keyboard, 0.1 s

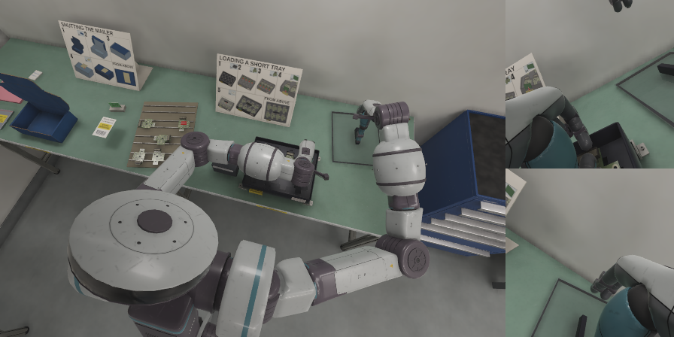R 446 874 591, 0 100 0, 25 0 97, 119, tips 21 -14 152, 30 130 154, 6 130 155. L 243 1048 537, 12 95 29, -14 30 -94, 0, tips 24 -43 133, 27 -71 136, 9 -55 80. Base. Camera 1112, -1 91 41, 100 1 0

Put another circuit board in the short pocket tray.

L> f3
